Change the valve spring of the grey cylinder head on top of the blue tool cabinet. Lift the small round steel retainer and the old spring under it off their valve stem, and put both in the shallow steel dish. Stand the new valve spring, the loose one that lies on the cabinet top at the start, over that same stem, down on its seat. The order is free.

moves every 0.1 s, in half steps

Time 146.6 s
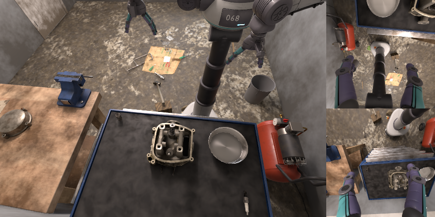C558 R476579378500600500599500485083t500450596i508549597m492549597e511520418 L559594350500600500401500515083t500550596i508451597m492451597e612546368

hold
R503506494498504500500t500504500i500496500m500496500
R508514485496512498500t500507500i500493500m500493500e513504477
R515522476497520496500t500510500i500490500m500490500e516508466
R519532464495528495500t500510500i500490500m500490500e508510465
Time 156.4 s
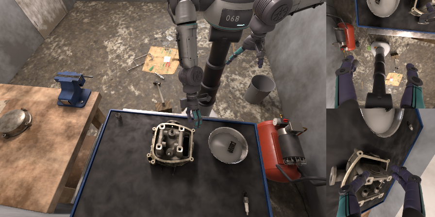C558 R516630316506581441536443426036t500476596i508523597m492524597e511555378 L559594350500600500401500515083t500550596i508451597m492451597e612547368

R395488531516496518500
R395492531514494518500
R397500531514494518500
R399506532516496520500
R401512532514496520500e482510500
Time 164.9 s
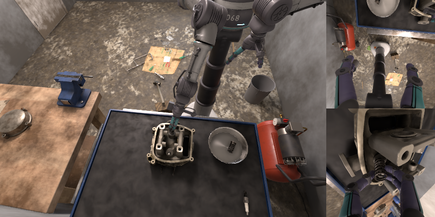C558 R500645320468583455488449415014t500486596i508512597m492511597e530570374 L559594350500600500401500515083t500550596i508451597m492451597e612546368

R503500494
R503500494502500498500
R497498496
R494498497504500500500
R498500498508500499500
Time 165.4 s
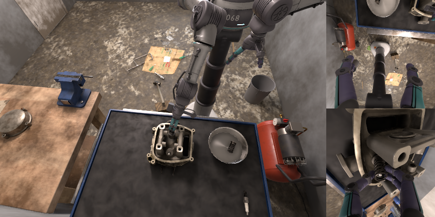C558 R500645319468585458488452413014t500486596i508512597m492511597e530571374 L559594350500600500401500515083t500550596i508451597m492451597e612546368

R502502498510500499500
R500502498
R500502498504500499500
hold
hold
R500500500t500512495i500490496m500493498
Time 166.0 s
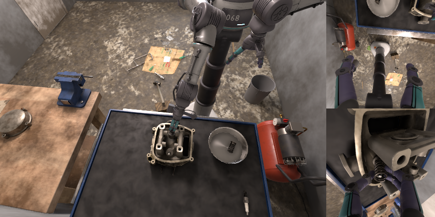C558 R500645318469587462487457411014t500486596i508512597m492511596e529572374 L559594350500600500401500515083t500550596i508451597m492451597e612546368

R500498500t500505498i500496498m500497499
Rt500499500i500500501m500501500
Ri500501500
Rm500501500
R500498500t500499500i500501500m500501500
R500496500t500498500i500502500m500502500
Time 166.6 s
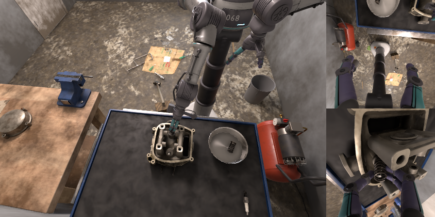C558 R500645318469587462487457411018t500484596i508514597m492513597e529571374 L559594350500600500401500515083t500550596i508451597m492451597e612546368

R500494502t500494500i500507500m500507500
R501488506t500492500i500509500m500509500
R500480512m500508500
R502468518t500497500
R503456523
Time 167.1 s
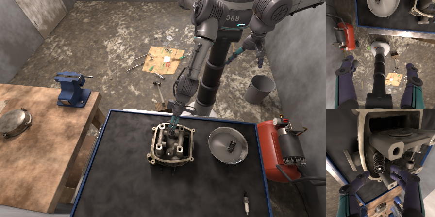C558 R500640321469587462487456411035t500476596i508522597m492522597e530566375 L559594350500600500401500515083t500550596i508451597m492451597e612546368

R503448523t500501500
R503446523
R502456518
R502468514
R501482508
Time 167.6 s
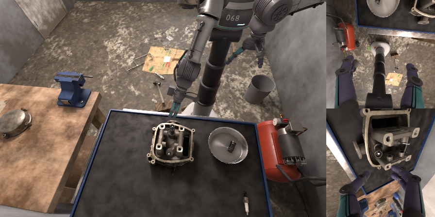C558 R501628326469587462487456411035t500477596i508523597m492523597e532553379 L559594350500600500401500515083t500550596i508451597m492451597e612546368

hold
hold
hold
hold
hold
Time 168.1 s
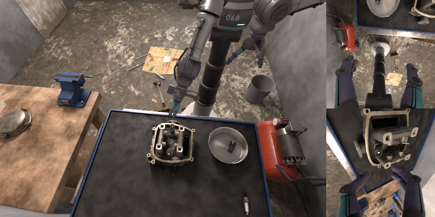C558 R501627326469587462487457411035t500477596i508523597m492523597e532552380 L559594350500600500401500515083t500550596i508451597m492451597e612546368

hold
hold
hold
hold
hold
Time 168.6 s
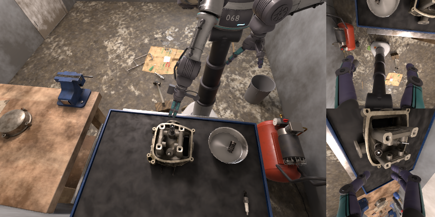C558 R501627326469587462487457411035t500477596i508523597m492523597e532552380 L559594350500600500401500515083t500550596i508451597m492451597e612546368

done
